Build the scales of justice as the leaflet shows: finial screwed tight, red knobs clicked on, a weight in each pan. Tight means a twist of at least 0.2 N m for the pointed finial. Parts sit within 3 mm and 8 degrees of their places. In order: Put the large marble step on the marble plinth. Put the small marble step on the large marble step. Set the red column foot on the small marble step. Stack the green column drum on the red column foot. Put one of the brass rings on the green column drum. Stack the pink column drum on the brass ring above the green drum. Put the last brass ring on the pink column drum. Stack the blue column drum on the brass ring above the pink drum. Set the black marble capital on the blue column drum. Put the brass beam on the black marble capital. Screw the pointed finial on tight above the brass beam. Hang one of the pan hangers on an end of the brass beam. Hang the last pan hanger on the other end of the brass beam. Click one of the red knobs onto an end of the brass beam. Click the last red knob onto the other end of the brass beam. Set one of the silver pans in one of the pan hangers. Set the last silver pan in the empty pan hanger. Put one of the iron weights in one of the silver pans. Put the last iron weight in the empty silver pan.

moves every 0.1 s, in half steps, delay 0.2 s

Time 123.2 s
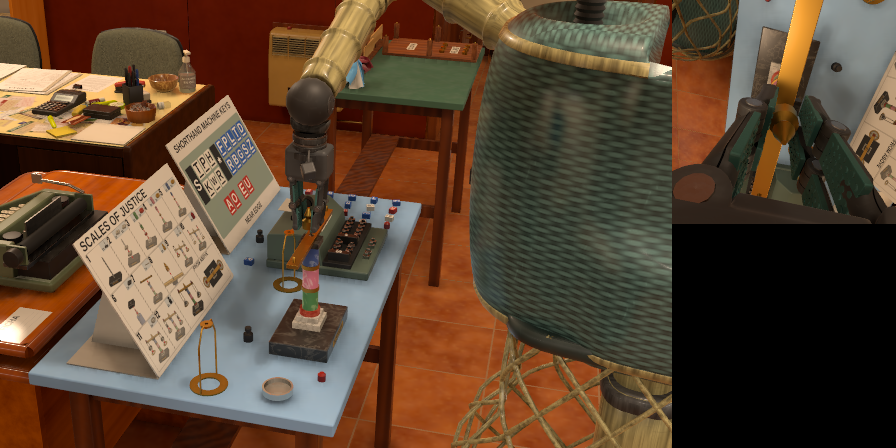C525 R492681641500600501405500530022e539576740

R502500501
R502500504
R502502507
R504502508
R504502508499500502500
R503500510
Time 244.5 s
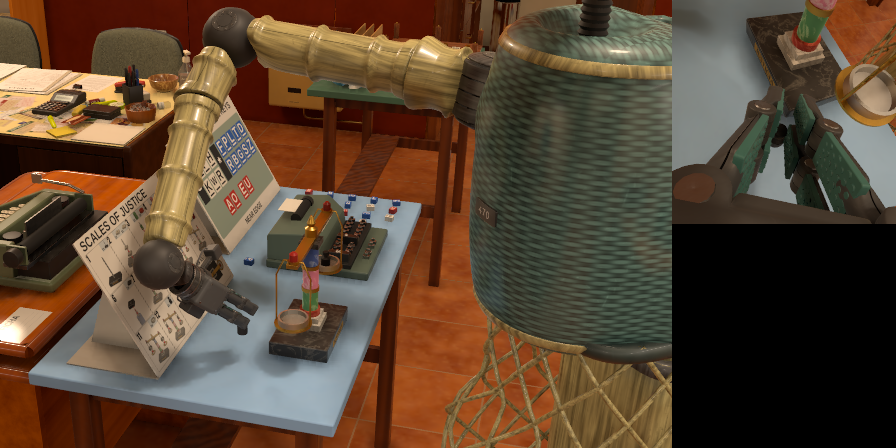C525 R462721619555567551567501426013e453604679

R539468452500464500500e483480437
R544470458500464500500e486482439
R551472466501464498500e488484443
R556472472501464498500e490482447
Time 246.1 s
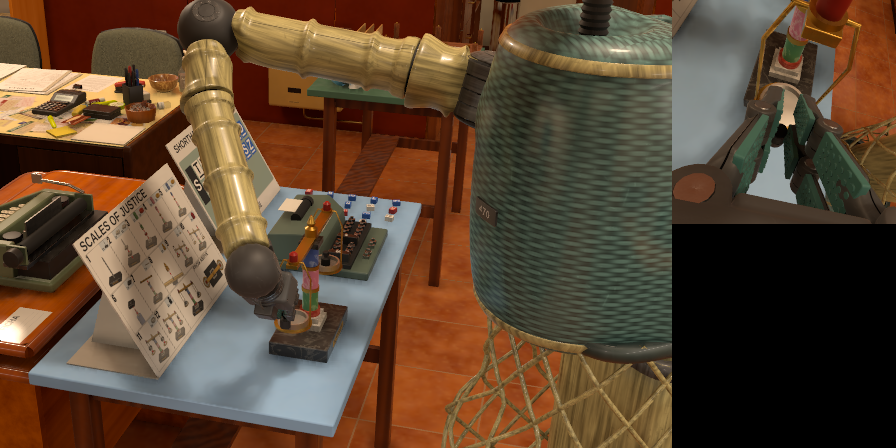C525 R482707604519567572597501474013e446595653

R505500514
R508500526
R510500533500500503500
R510498530
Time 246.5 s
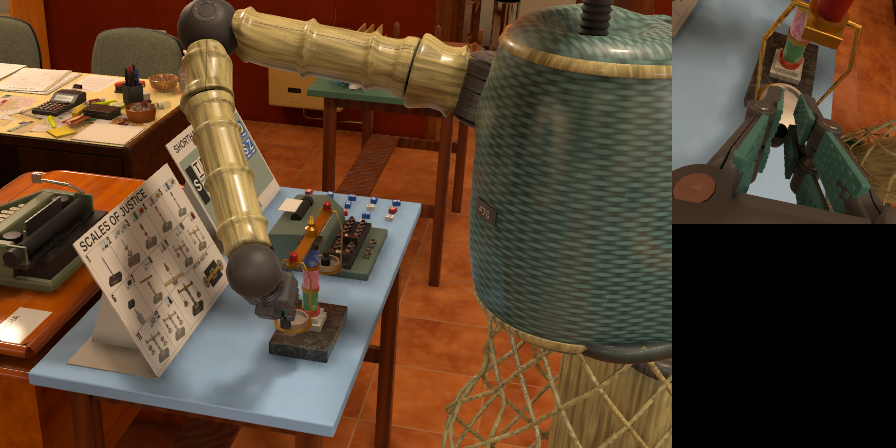C525 R483707605518567572597501475013e447595654

R510502527e506504529
R508508526
R507514520
R505518514
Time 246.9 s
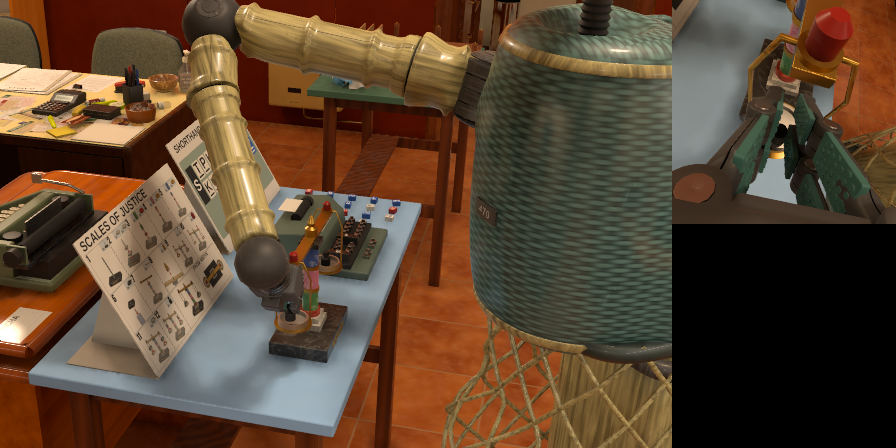C525 R485708612517567572597502475013e448595661

hold
R502502501
hold
hold
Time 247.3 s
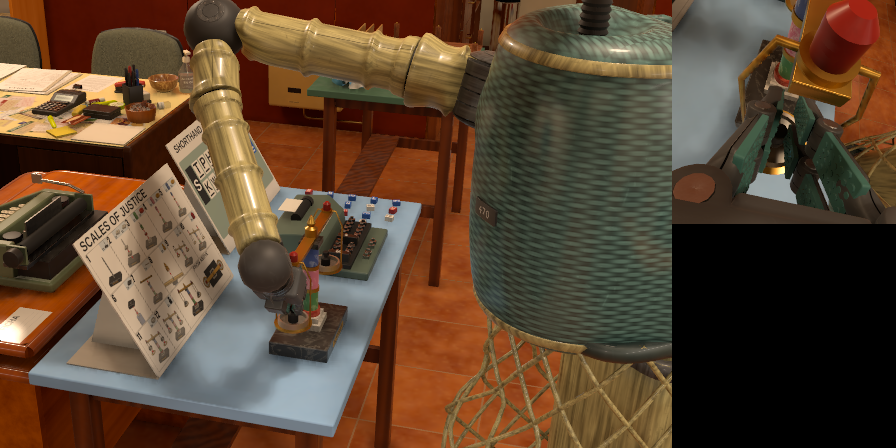C525 R486711615517567572597502475013e448596661

R501500498500500500514
R501500498500500500508
hold
hold
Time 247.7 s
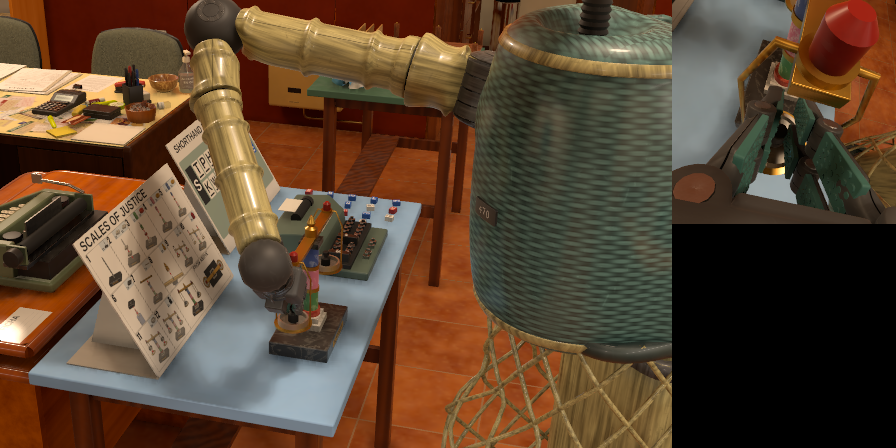C525 R486711615517567572597502475013e448596662

R500500497
R496496482
R490494463
R487492448e490500460
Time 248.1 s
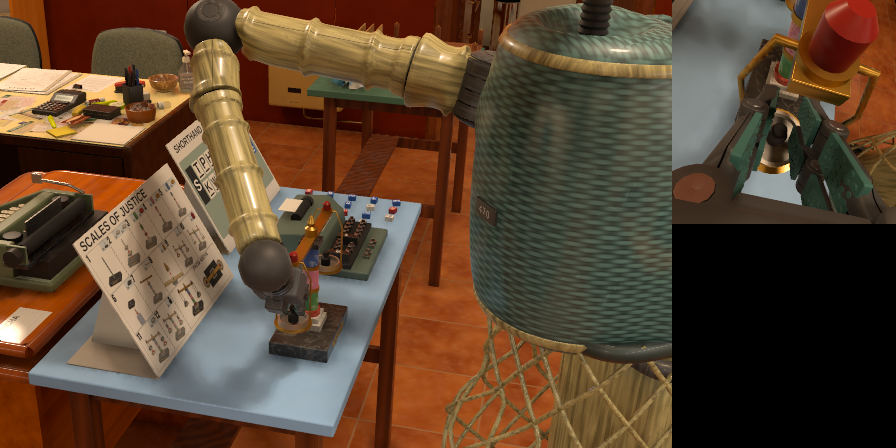C525 R486711614517567572597502475021e448596661

R485492441e490502457
R487494448e491502458
R490494457e494500465
R495496476
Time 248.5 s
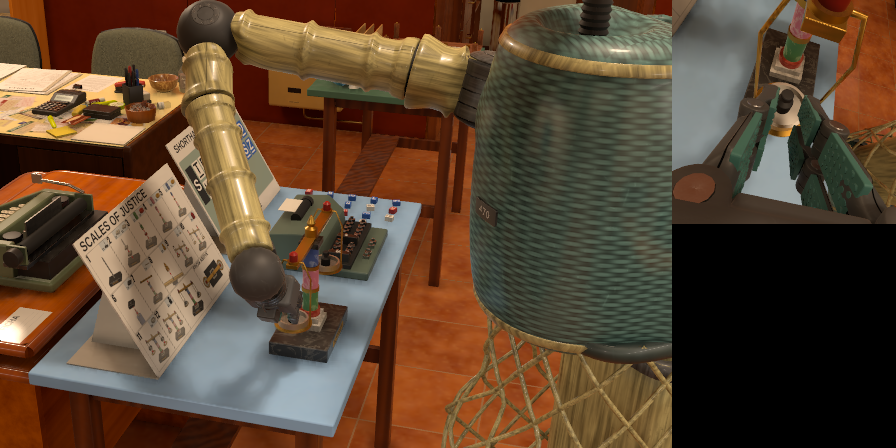C525 R482709603517567572597502475021e446596653

hold
hold
hold
R504474488493500502540
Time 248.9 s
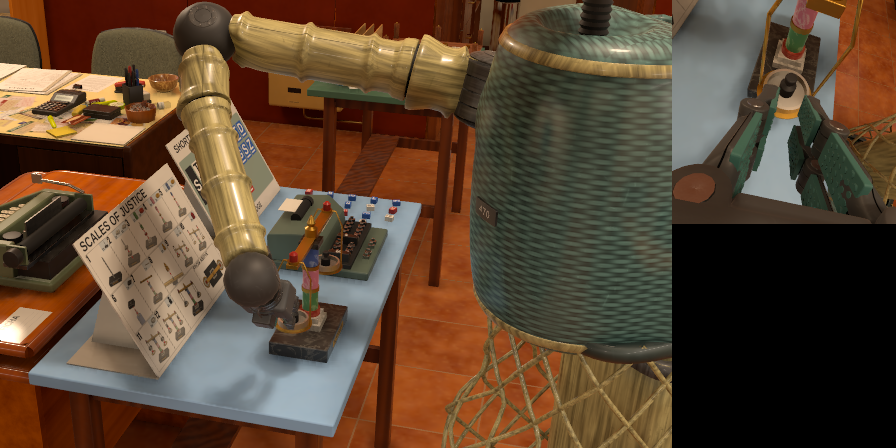C525 R481709599517567572597502475021e445596648

R508444476488500503540
R512420467483500502540e514448528
R515410464480500503540e518448536
R513406462479500504525e520444537
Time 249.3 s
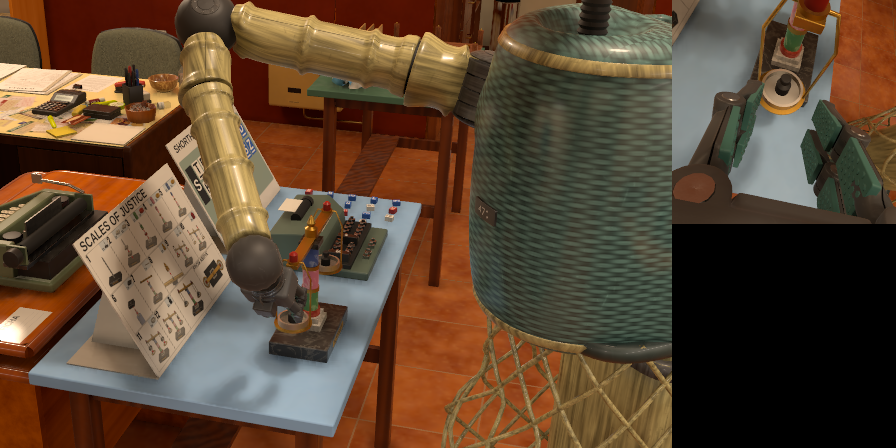C525 R482701596516571568597502475060e446591650

R512410464482500504500e519446532
R510428470486500502500e515458526
R507448478489500502500
R504472488
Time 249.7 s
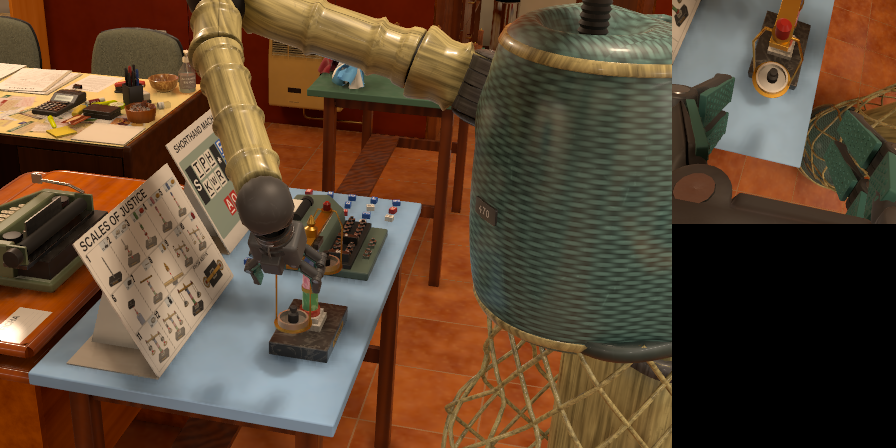C525 R485682588513581557597501475090e450579657

hold
hold
R498500499
hold
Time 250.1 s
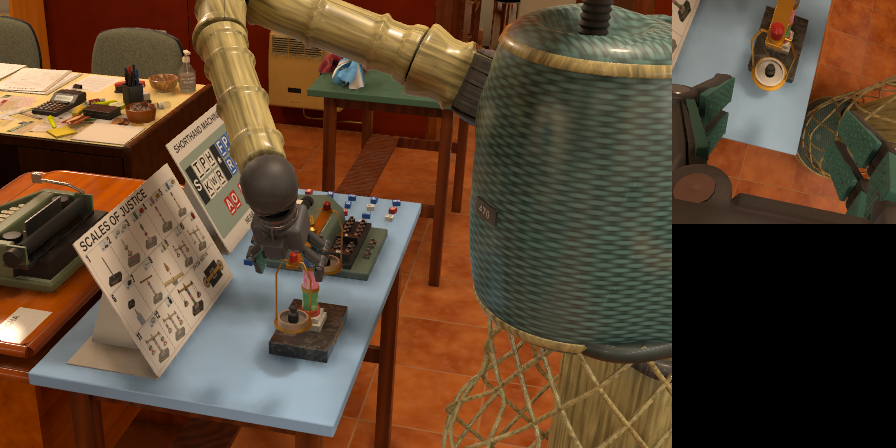C525 R486677586513583554597501475090e452575659

hold
hold
R500500497
hold
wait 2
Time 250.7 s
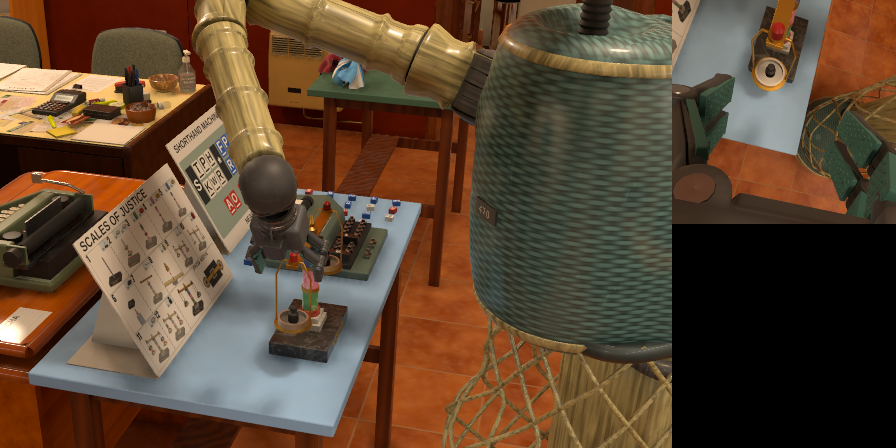C525 R485677586513583554597501475090e452575659

hold
hold
hold
hold
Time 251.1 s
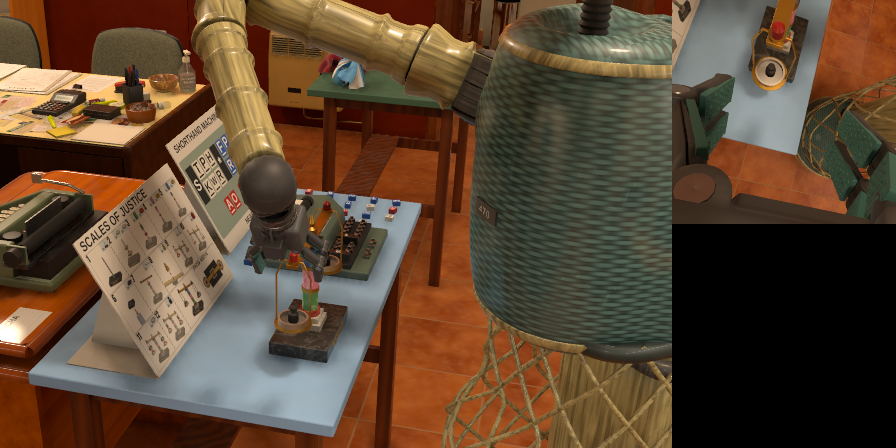C525 R485677586513583554597501475090e452575659

hold
hold
hold
hold
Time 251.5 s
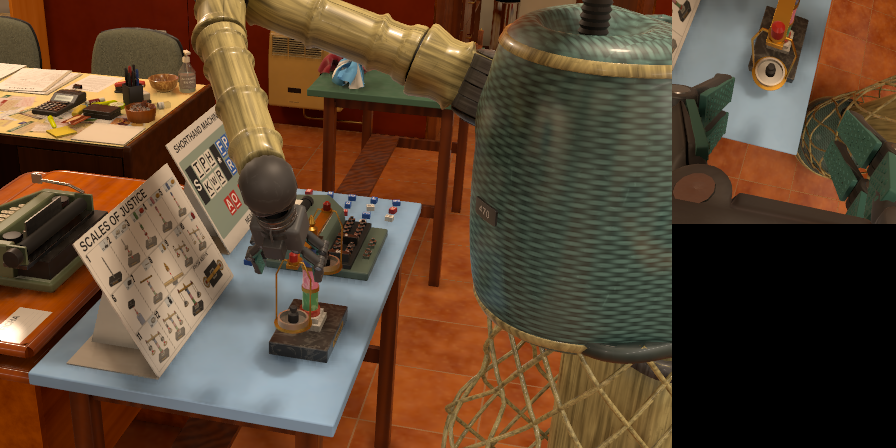C525 R485677586513583554597501475090e452575659

done
